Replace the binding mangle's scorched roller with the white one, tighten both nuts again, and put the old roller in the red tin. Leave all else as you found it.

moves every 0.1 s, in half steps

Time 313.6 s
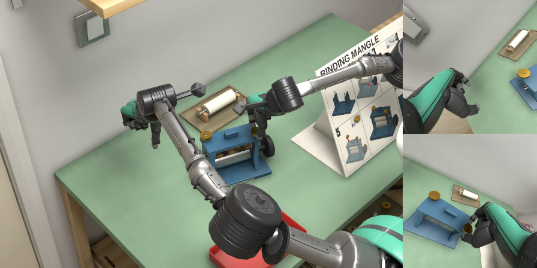C545 R535753510500600500467500595012t515528624i515565626m507543572r490540564l479539557e621709522 L472739492500600500544500410032t515485624i515421625m506456574r490460566l478461560e520693395

Rm500500497r500500497l501501498
Rt500511497i501489497m500500497r500500497l501501498
Rt500507498i501493498m500500497l500500498
Rt500505499i501495499m500500497r500500497l500500498
Rm500500497r500501498
Rm500501498
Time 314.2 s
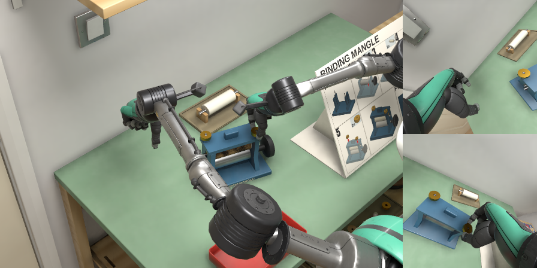C545 R535752510500600500467500595013t515527624i516566626m507544566r490541559l479540553e621709522 L472739492500600500544500410032t515485624i515421625m506456574r490460566l478461560e520693395

Rm500501500r500501500
hold
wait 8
R502500499500492500500
R502500499500468500500
R502498499500448500500
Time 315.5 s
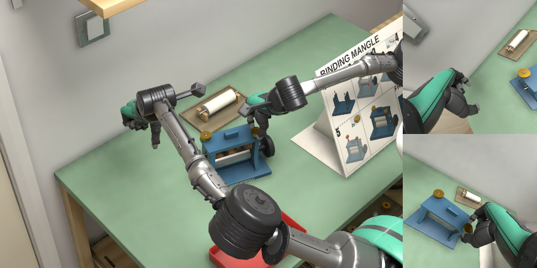C545 R535752510501600501454500589013t516528624i516566626m507545567r490541559l479540553e623709524 L471739492500600500544500410032t515485624i515421625m506456574r490460566l478461560e520693395

R503498501500438500500i500493498
R503500501498436501500t499507498i500492498m500500499r500501499
R503500501497436499500t500508498i501491498l500501499
R503500501499436498500t499510497i501490497m500500498r500501498
R500498500500436500500i501489497m500500498r500501498l500501498
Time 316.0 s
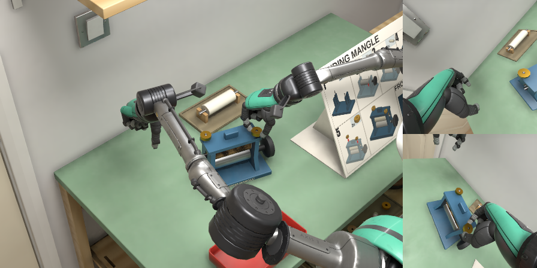C545 R535753510501600500416501554012t516528624i515565626m507545565r490542558l478541553e634713531 L472739492500600500544500410032t515485624i515421625m506456574r490460566l478461560e520693395

R500498500498436501500t499511497m500500498r500501498
R501500502498442501500i502489497
R501498502499466503500
Rm500501499
hold
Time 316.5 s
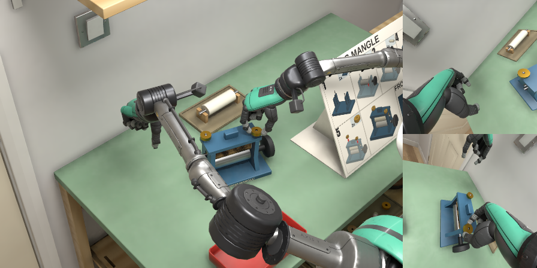C545 R535752510500600500402500519012t515528624i516565625m507545563r490543556l478542551e639717534 L472739492500600500544500410032t515485624i515421625m506456574r490460566l478461560e520693395

Rt500510498i501490497
Rt500505499i501495499
R500498500i500496499m500499502r500500501l500500501
R502498499m500499503r500499502l500499502
R502496499
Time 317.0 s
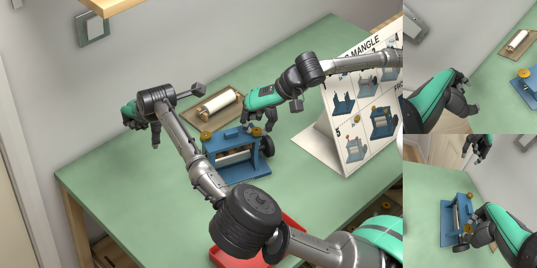C545 R536752510500600500402500519012t515528624i515565625m507544565r490542558l478541553e639717534 L472739492500600500544500410032t515485624i515421625m506456574r490460566l478461560e520693395

Rm500500502
R500496500
R500496500
hold
R502496499
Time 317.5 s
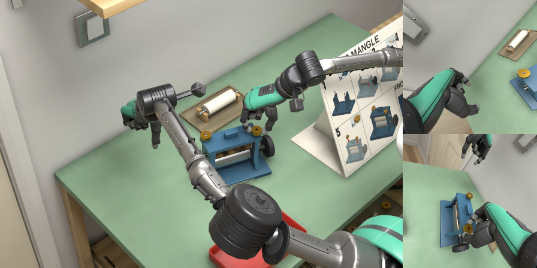C545 R536752510500600500402500519012t515528624i515566625m507544566r490542558l478541553e639716534 L472739492500600500544500410032t515485624i515421625m506456574r490460566l478461560e520693395

hold
R500496500
hold
R500496500
hold
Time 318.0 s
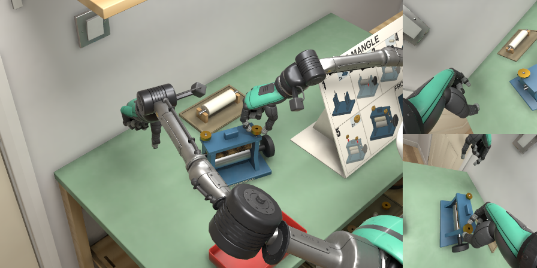C545 R535751510500600500402500519012t515528624i515566625m507544566r490542558l478541553e639716534 L472739492500600500544500410032t515485624i515421625m506456574r490460566l478461560e520693395

hold
hold
Rt499505499i501494499r500500501l501500501
hold
hold
R500490500
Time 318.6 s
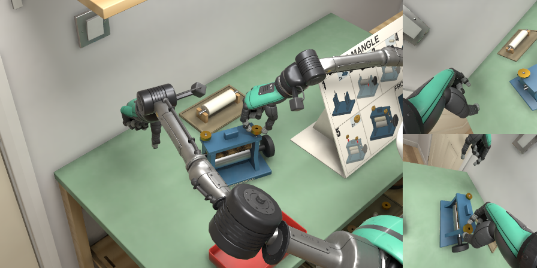C545 R535751510500600500402500519012t514528624i515565626m507544566r490542559l479541554e639716534 L472739492500600500544500410032t515485624i515421625m506456574r490460566l478461560e520693395

R500482500t500504499i501496499m500499501
R500476500r500500501
R503476498m499500501l500500501
R510476494i500496499
R516478488
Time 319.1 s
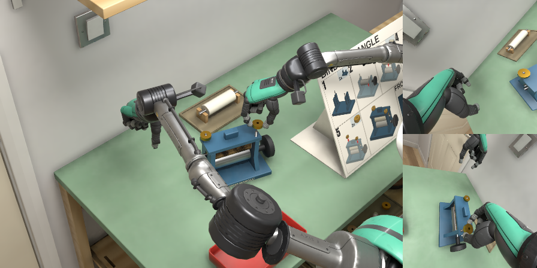C545 R536746509500600500402500519012t514528624i516565626m506544567r490542560l479541554e639714534 L472739492500600500544500410032t515485624i515421625m506456574r490460566l478461560e520693395

R521484485
R526492481500502500500
R530502479500506500500
R532508475500508500500
R535514473500512500500
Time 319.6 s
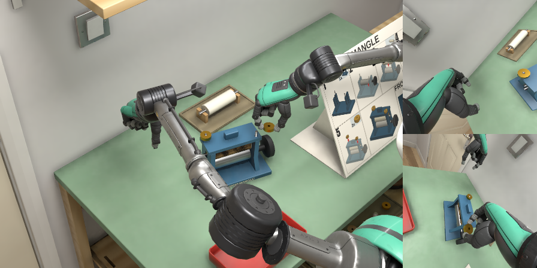C545 R543745504500600500403500523012t514528624i516565626m506544567r490542561l479541555e643713535 L472739492500600500544500410032t515485624i515421625m506456574r490460566l478461560e520693395

R537516472500514500500
R536520471499514498500
R535522473499514498500
R532526475500510500500t501504499m500500501
R527528479500506500500
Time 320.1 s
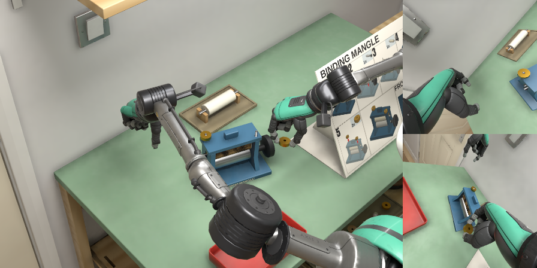C545 R552750497499600500406499534012t514528624i516565626m506544567r490542560l479541555e647713536 L472739492500600500544500410032t515485624i515421625m506456574r490460566l478461560e520693395

R522528482
R518530484501502497500
R516534488
R514538489
R515540491
